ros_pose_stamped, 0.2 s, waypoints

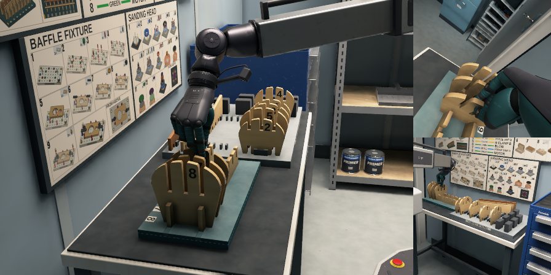R 783 352 152, -1 -2 -100, 25 97 -2, 0, tips 14 41 122, 24 58 122, 6 46 119, -8 28 65, -17 31 56. Base. Camera 625 1204 518, 16 -92 -36, -99 -15 -4
pose: {position: {x: 0.7834, y: 0.3525, z: 0.1521}, orientation: {x: -0.129, y: -0.992, z: 0.010, w: 0.002}}
gripper: {position: 0.0000}
thumb: {thumb_x: 0.0142, thumb_y: 0.0408, thumb_z: 0.1218}
index: {index_x: 0.0240, index_y: 0.0582, index_z: 0.1220}
middle: {middle_x: 0.0064, middle_y: 0.0462, middle_z: 0.1189}
ring: {ring_x: -0.0081, ring_y: 0.0284, ring_z: 0.0645}
little: {little_x: -0.0169, little_y: 0.0312, little_z: 0.0563}
base: {forward: 0.0000, left: 0.0000, turn_left: 0.000}

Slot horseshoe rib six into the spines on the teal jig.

pose: {position: {x: 0.7837, y: 0.3526, z: 0.1484}, orientation: {x: -0.128, y: -0.992, z: 0.010, w: 0.002}}
thumb: {thumb_x: 0.0166, thumb_y: 0.0593, thumb_z: 0.1133}
index: {index_x: 0.0222, index_y: 0.0492, index_z: 0.1190}
middle: {middle_x: 0.0047, middle_y: 0.0394, middle_z: 0.1148}
ring: {ring_x: -0.0084, ring_y: 0.0285, ring_z: 0.0636}
little: {little_x: -0.0164, little_y: 0.0313, little_z: 0.0571}
base: {forward: 0.0001, left: 0.0000, turn_left: 0.000}
